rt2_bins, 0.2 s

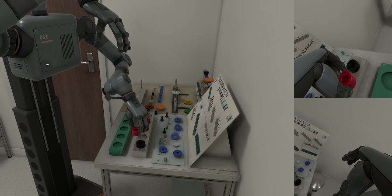R 469 -84 489, 0 0 -100, 100 0 0, 96, tips 17 -13 122, 29 106 123, 6 107 125, -18 107 121. L 480 51 85, 0 0 -100, -97 25 0, 32, tips 17 -21 123, 26 -70 125, 6 -68 124, -13 -41 59. Base. Camera 907 -680 645, -41 80 -43, 89 46 0

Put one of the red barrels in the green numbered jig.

0 128 128 128 128 128 128 0 128 128 128 128 128 128 128 128 128 128 128 128 111 105 128 129 128 128 211 127 127 128 128 128 128 128 128 128 128 128 128 128 128 128
